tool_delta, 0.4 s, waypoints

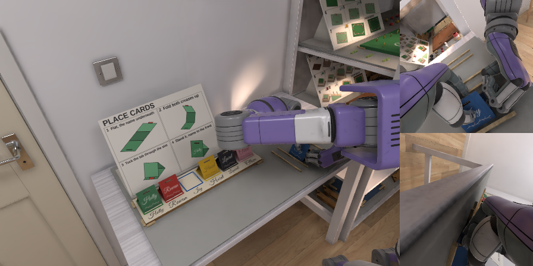R 349 711 785, -62 36 70, -72 8 -68, 0, tips 22 44 81, 17 50 125, 6 44 74, -10 40 66. L 338 677 807, -4 100 -3, -84 -5 -54, 21, tips 15 -28 124, 20 -64 125, 4 -64 125, -12 -61 122. Base. Camera 1531, -5 58 81, 100 9 0

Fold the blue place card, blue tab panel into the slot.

R503501501500501501500t500500500i499508501m500500501r500500500 L500500500501500500502t500501500i500500500m500500500r500501500 B500500500
